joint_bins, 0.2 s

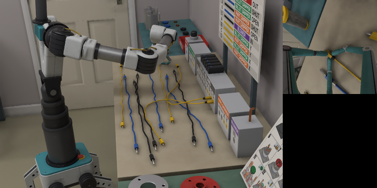R joints 80 33 -77 85 -96 61 -18, 654 48 -12, 23 49 -84, -34 -77 -54, 14, tips 0 -13 165, 12 6 166, -12 6 166. Torso joints 251. Base. Camera -250 -1905 877, 33 83 -45, 91 -40 -6

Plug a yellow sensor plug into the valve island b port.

129 129 129 129 129 129 129 0 128 128 128 128 128 128 128 128 128 128 128 128 128
